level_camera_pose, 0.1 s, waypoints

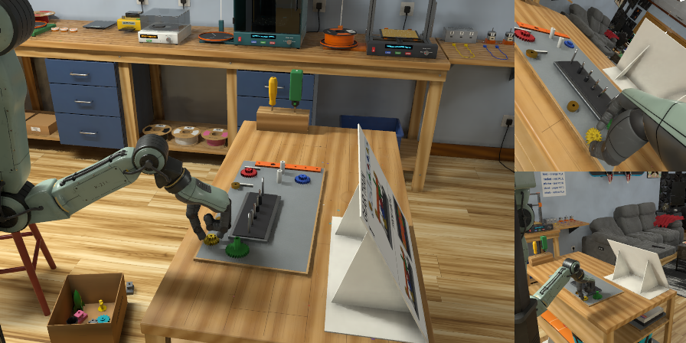R -105 706 1010, 0 100 0, 99 0 14, 12, tips 19 34 148, 20 78 150, 8 52 89, -14 48 79. Base. Camera 740, 1 47 88, 100 -1 0
R474676502500600500599500514012t500500500i500500500m500500500r500500500 B500500500

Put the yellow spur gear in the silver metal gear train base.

R474677503500600500599500514012t501500500i501499500
